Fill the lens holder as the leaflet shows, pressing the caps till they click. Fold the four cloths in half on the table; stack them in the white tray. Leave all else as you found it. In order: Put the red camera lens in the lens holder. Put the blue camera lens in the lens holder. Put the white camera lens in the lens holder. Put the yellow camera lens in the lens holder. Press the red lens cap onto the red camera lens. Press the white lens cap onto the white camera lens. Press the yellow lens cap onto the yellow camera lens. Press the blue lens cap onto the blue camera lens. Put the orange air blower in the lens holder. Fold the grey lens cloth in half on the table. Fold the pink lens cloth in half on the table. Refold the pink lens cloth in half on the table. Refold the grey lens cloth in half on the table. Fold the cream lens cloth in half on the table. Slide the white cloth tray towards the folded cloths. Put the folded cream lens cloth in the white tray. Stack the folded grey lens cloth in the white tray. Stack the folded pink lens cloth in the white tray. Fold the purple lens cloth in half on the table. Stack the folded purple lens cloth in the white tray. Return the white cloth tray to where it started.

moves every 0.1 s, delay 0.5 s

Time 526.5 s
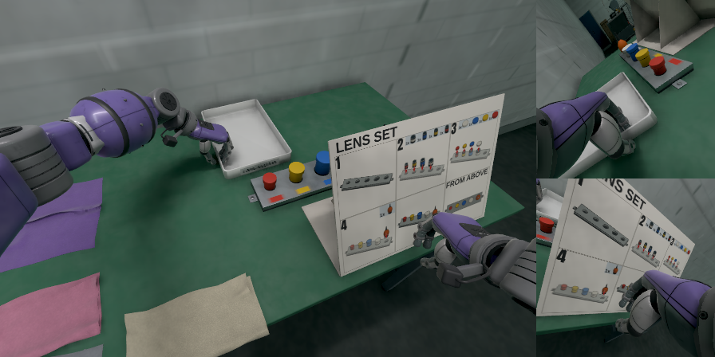C550 R572608295501600505522495598020t515529624i524564625m506565625r490540566e618556213 L463627374500600501407500463013t515471624i521443625m504443625r488442622e418556302 E512550

Lt502482494i499508496m500505497r501504498
Lt503473490i499514494m501508496r501505498
Li499513495r501504498
hold
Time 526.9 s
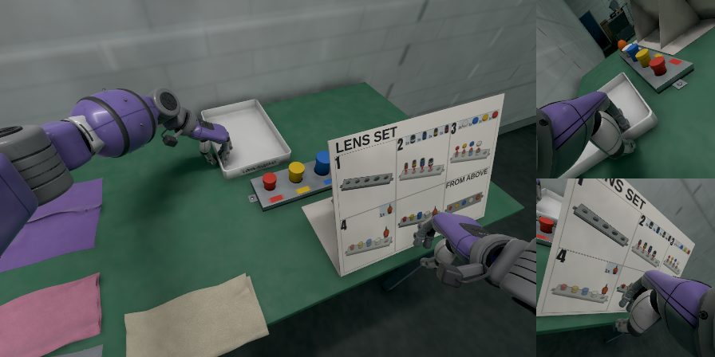C550 R572608295501600505522495598020t515529624i524564625m506565625r490540566e617556213 L463626374500600501407500463010t515471624i521446625m504445626r487447622e418556302 E512550

Lt502478491i498513494m500507497r501505498
Li499514494m500508497r500504498
hold
hold
hold
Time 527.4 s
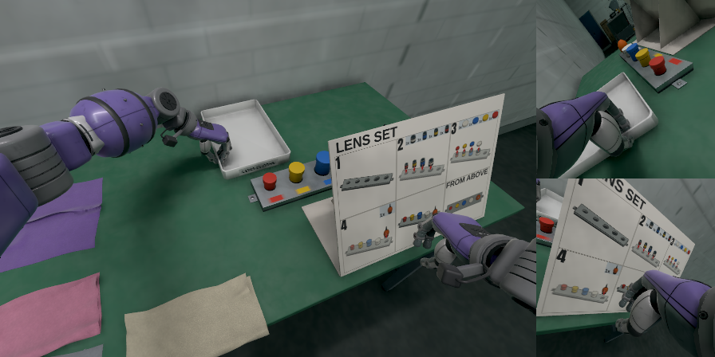C550 R572608295501600505522495598020t515529624i524564625m506565625r490540566e618556213 L463627374500600501407500463000t516462623i521449624m505448624r488448622e418556302 E512550

L498500499
L497500499
L496501499
L497501499
L497501499
